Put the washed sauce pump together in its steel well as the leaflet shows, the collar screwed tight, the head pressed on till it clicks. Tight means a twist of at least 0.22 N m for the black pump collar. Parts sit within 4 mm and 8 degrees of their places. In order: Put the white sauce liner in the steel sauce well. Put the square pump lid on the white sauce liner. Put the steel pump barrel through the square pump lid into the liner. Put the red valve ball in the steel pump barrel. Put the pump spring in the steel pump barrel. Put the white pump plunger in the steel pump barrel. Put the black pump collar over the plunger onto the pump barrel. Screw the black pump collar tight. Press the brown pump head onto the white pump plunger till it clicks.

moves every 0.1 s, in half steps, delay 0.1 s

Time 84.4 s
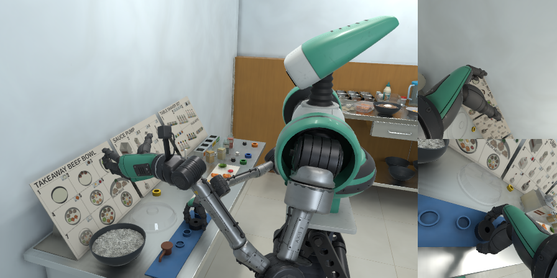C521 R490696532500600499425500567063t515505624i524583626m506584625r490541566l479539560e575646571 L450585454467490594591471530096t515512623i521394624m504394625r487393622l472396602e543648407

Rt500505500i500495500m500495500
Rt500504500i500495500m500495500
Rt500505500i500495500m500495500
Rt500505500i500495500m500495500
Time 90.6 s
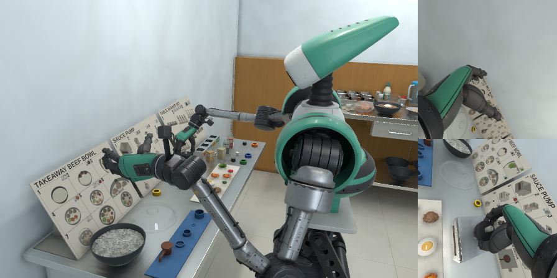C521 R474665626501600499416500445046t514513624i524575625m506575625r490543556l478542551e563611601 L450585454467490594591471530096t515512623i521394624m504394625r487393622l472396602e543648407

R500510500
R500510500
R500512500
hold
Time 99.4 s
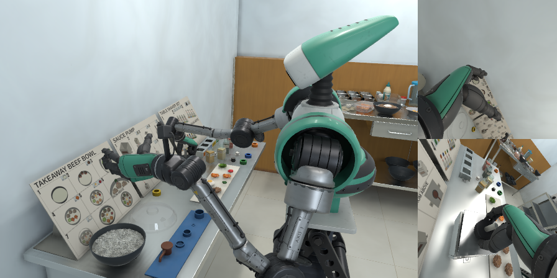C521 R475669626498600501570500571046t514516624i524577625m506576625r490542556l478542551e537617574 L449585454467490594591471530096t515512623i521394624m504394625r487393622l472396602e543648407

R501498502
hold
hold
R501498502500496500500t502515498i499493499m500494499
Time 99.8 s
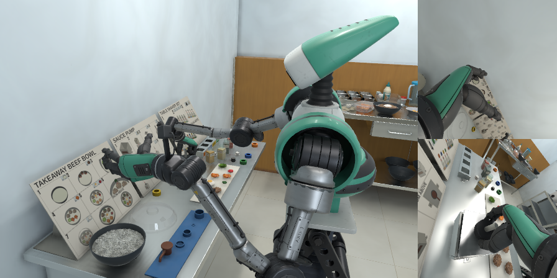C521 R475669626498600501571501571046t514516624i524577625m506576625r490542556l478542551e536617574 L450585454467490594591471530096t515512623i521394624m504394625r487393622l472396602e543648407

R501498502500490500500t501506500i500497500m500497500
R501498502500480500500t500499500i500501500m500501500
R501498502500464500500
R498500501500434500500t500499500i500502500m500502500e569556530
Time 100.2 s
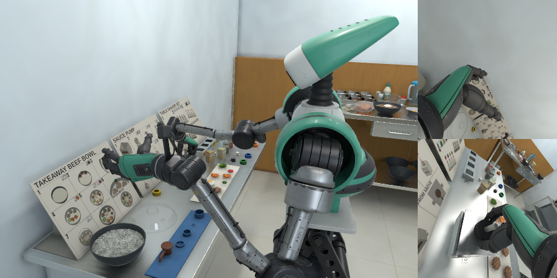C521 R475669627498600501559501580049t514513624i524578625m506577625r490542556l478542551e541622575 L450585454467490594591471529096t515512623i521394624m504394625r487393622l472396602e543647407

R498500501500408500500t500499500i500502500m500503500
R500500500500396500500t499496500i500504500m500505500
R500500500500392500500t500494500i500505500m500506500r500498503l500500503
R500500500500392500500t500496500r500498506l501498505
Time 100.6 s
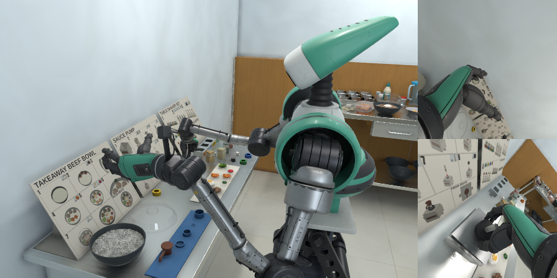C521 R475669627498600500503500600056t514511624i524582625m506581625r490542556l478542551e556630581 L450585454467490594591471529096t515512623i521394624m504394625r487393622l472396602e543648407

R498500501498392501500t501499500l500499503e589494553
R497500500498392501500r500500502l500498504
R497498500498392501500r500500502l500499504
R497498500498392501500r500499503l501499503
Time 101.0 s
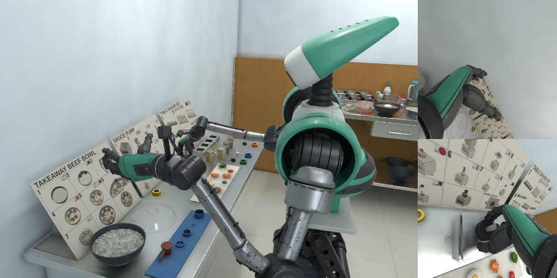C521 R474669626500600499425500566061t515509624i524584625m506585625r490540562l478539557e576629594 L450585454467490594591471529096t515512623i521394624m504394625r487393622l472396602e543648406

R498498501498394501500r500500502
R498498501497396503500r500500502l501500501
R498498501497396503500r500500502l500500501
R497498500498396501500r500500502
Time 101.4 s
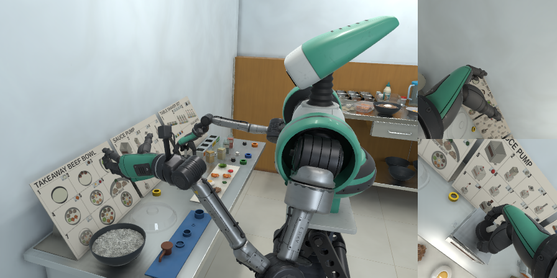C521 R474669626501600499400501506061t515509624i524584625m506585625r490540565l479539559e577624598 L450585454467490594591471530096t515512623i521394624m504394625r487393622l472396602e543648406

R497498500497396500500
R497498497497412500500
R497496497498434501500
R500496497500462500500
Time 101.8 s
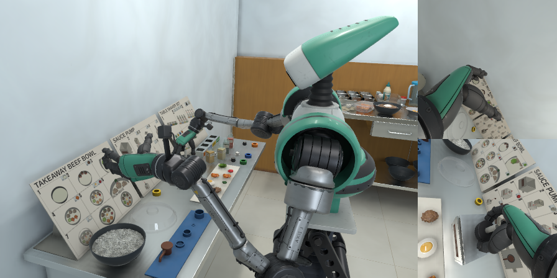C521 R474669626501600499421500438061t515509624i524584625m506585625r490540566l479539560e557614596 L450585454466491594591471530096t515512623i521394624m504394625r487393622l472396602e543648407

hold
R503500500500498500500
R501500502
hold
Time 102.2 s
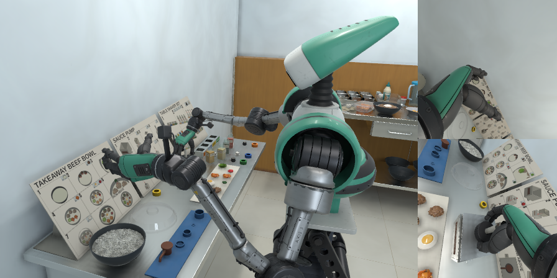C521 R474669626501600498425500433061t515509624i524584625m506585625r490540566l479539560e554612595 L450585454467490594591471530096t515512623i521394624m504394625r487393622l472396602e543648407

Rt500502500i500498500m500498500
R500500500500504500500t500508500i500492500m500492500
R500500500500508500500t500502500i500499500m500499500
R501500502500520500500t500506500i500499500m500499500r500500499l500500499
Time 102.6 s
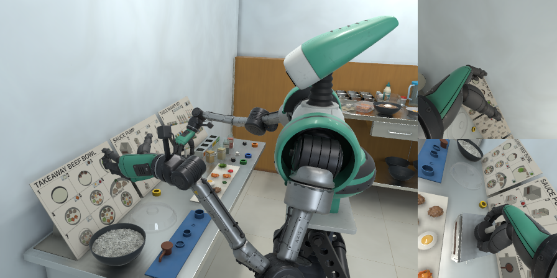C521 R474669626501600499424500436054t515511625i524580625m506580625r490540566l479539560e555613595 L450585454467490594591471529096t515512623i521394624m504394625r487393622l472396602e543648407

R500500500500534500500t501512499i500498500m500498499r500500497l501500497
R500502500500562500500t502517498i499494499m500494499
R500500500500590500500t502514498r500500497l501501497
R502498499501602502500t502517497i499490499m500491499r500500497
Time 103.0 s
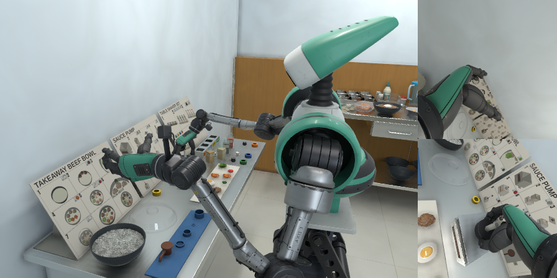C521 R474669626502600498404501473047t514517624i523579625m506579625r490540563l479540556e569620598 L450585454467490594591471529096t515512623i521394624m504394625r487393622l472396602e543648407

R500498497501602502500r500500497l500500498e563538493
R499500498500604503500i500489499r500500497l500500498
R500500500498608501500r500500497l500500498
R500500500500608500500i499491499l500501498
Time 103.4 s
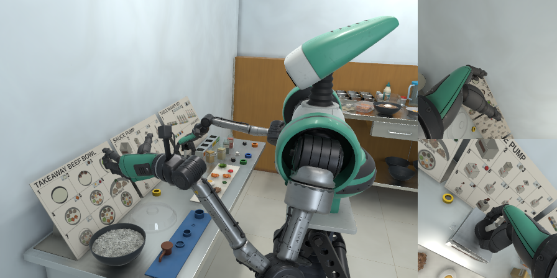C521 R474669626499600498407500537046t513517624i524578625m506578625r490540560l479540554e578626596 L450585454467490594591471530096t515512623i521394624m504394625r487393622l472396602e543648406

R500500500502608499500
R501500502502608499500t503517497r500501498l500501498
R501500502502610499500
R501500502502610499500
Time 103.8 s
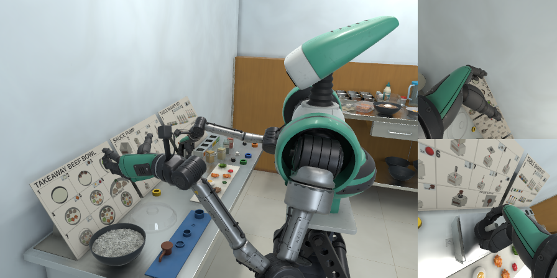C521 R475669627497600499468500595046t514516624i524578625m506577625r491540557l478541551e567633587 L450585454466490594591471530096t515512623i521394624m504394625r487393622l472396602e543648406

R501500502500608497500r499502499l500501499
R502498499500586497500
R502498499502558496500
R502498499500540497500
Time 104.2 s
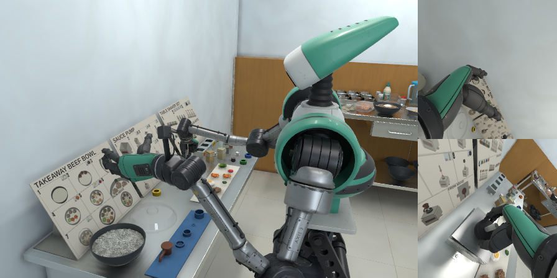C521 R475669627497600500525501597046t514516624i524578625m506577625r490542556l478542551e554631580 L450585454466490594591471530096t515512623i521394624m504394625r487393622l472396602e543648406

R502498499500536497500
R502498499500536500500
R502498499500536500500
R503498500500530500500
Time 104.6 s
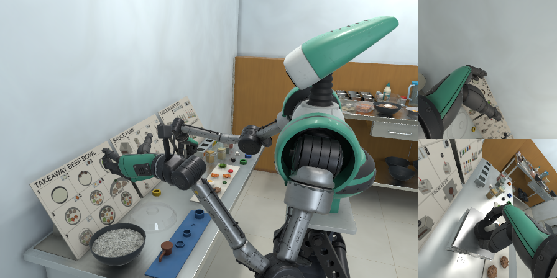C521 R475669626497600501549500587046t514516624i524578625m506577625r490542556l478542551e545626576 L450585454466490594591471530096t515512623i521394624m504394625r487393622l472396602e543648407

R503498500499522498500
R503498500500520500500
R503498500500518500500
R503498500500518500500
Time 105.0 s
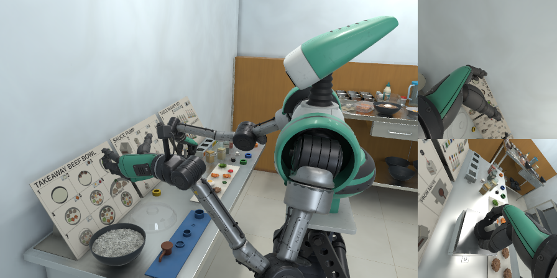C521 R475670626498600501563501577046t515516624i524578625m506577625r490542556l478542551e540621574 L450585454467490594591471530096t515512623i521394624m504394625r487393622l472396602e543648406

R502498499500516500500
R502498499500512500500
hold
hold
